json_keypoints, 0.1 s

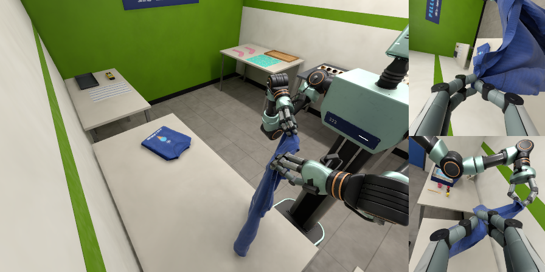R 446 -53 1440, 35 84 -42, 80 -4 59, 0, tips 0 -5 142, 12 7 144, -12 8 144. L 638 54 1470, 9 -86 -50, -29 45 -84, 0, tips 0 4 141, 12 -8 145, -12 -6 144. Base. Camera 985 258 1895, -35 -66 -67, -88 47 0
{"right": {"points": [403.9, -153.7, 1490.1, 438.1, -52.7, 1434.1, 454.1, -53.5, 1446.0], "thumb": [0.0, -4.7, 141.7], "index": [11.5, 7.1, 144.3], "middle": [-11.5, 7.8, 144.3]}, "left": {"points": [627.6, 157.5, 1529.7, 635.6, 58.5, 1461.7, 641.4, 49.4, 1478.5], "thumb": [0.0, 4.1, 141.3], "index": [11.5, -7.9, 145.0], "middle": [-11.5, -6.3, 144.1]}, "base": [0.0, 0.0, 0.000]}

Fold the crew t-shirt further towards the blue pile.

{"right": {"points": [403.9, -153.8, 1490.2, 438.1, -52.8, 1434.2, 454.2, -53.7, 1446.1], "thumb": [0.0, 15.2, 129.4], "index": [11.5, -10.6, 135.8], "middle": [-11.5, -8.8, 136.1]}, "left": {"points": [627.6, 157.5, 1529.7, 635.7, 58.4, 1461.8, 641.5, 49.4, 1478.7], "thumb": [0.0, -15.1, 129.4], "index": [11.5, 10.7, 135.7], "middle": [-11.5, 10.1, 135.7]}, "base": [0.2, -0.2, 0.000]}
